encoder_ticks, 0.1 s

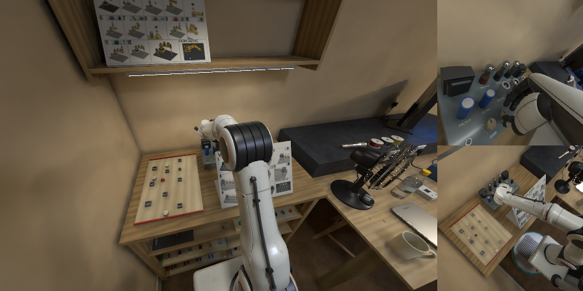R joints -2 28 93 -62 56 76, 731 -90 920, 4 -1 -100, 50 -87 3, 20, tips 21 46 177, 34 87 178, 9 88 178, -14 59 90, -30 56 83. Torso joints 465. Base. Camera 26 133 1545, 77 -21 -61, -27 -96 0
2027,2364,3101,1347,2688,2914,20,21,46,177,34,87,178,9,88,178,-14,59,90,-30,56,83,465,0,0,2048

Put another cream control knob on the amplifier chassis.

2025,2356,3101,1349,2695,2907,33,21,39,177,34,94,178,9,94,178,-14,59,92,-30,56,84,465,0,0,2048
